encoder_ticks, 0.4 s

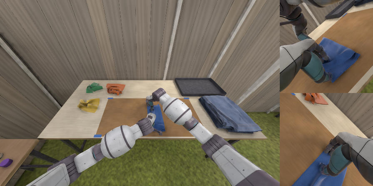R joints 42 26 -42 89 31 -72 20, 713 -101 830, -13 -4 -99, 94 31 -14, 50, tips 21 23 154, 30 93 155, 6 93 154. L joints 31 22 -61 113 -2 -73 49, 531 -95 829, 13 -4 -99, -94 31 -14, 49, tips 22 -23 153, 30 -93 154, 6 -93 154. Torso joints 562. Base. Head 0 42. Camera 121 0 1549, 74 0 -67, 0 -100 0
2528,2340,1566,3066,2396,1229,2281,50,21,23,154,30,93,155,6,93,154,2405,2298,1359,3329,2027,1221,2608,49,22,-23,153,30,-93,154,6,-93,154,562,0,0,2048,2047,2525

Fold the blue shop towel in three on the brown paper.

2531,2339,1566,3061,2396,1229,2279,50,21,23,154,30,93,155,6,94,155,2404,2298,1359,3332,2025,1219,2608,50,22,-23,153,29,-94,154,6,-92,155,562,0,0,2048,2047,2524
